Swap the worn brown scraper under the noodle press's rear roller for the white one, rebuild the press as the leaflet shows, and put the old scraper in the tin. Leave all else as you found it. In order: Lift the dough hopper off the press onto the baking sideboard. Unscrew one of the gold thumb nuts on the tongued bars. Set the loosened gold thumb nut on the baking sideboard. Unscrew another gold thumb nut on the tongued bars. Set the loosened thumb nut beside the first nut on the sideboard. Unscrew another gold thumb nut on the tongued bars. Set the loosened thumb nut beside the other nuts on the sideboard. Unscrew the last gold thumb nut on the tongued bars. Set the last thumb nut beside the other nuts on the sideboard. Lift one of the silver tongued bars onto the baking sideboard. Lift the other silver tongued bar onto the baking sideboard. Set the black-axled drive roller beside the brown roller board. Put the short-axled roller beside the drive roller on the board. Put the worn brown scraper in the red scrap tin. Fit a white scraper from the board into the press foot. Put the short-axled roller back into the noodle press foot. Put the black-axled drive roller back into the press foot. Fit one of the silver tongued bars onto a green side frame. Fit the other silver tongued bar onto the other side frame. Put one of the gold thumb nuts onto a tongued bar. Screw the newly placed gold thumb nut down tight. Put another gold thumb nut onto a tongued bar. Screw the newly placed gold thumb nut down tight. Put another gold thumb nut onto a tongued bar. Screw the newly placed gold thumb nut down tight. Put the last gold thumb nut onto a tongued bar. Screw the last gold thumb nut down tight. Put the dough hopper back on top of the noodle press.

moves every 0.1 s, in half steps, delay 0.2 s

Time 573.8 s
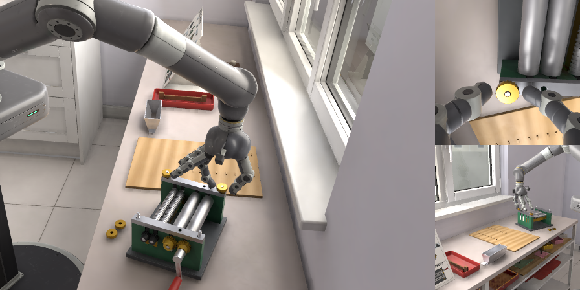C533 R523676476500600499405500530037t500469676i530625657m500529678r470625657e441559445

hold
Rt500505500m500495500
Rt500505500m500495500
Rt500505500m500495500
Rt500502499m500497499
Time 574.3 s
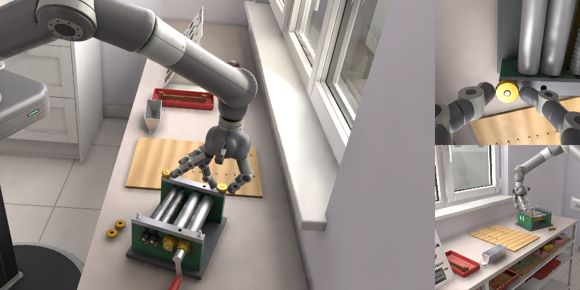C533 R523676476500600499405500530027t500473676i530625657m500524678r470625657e441559445

Rt500510496i500497503m500484494r500498502
R500500500t500518493i500493506m500472488r500494505
Rt500523491i500493506m500466484r500490508
Rt500522491i500492506
Rt500522491i500492506m500466484r500492506
Rt500522491i500492506r500492505
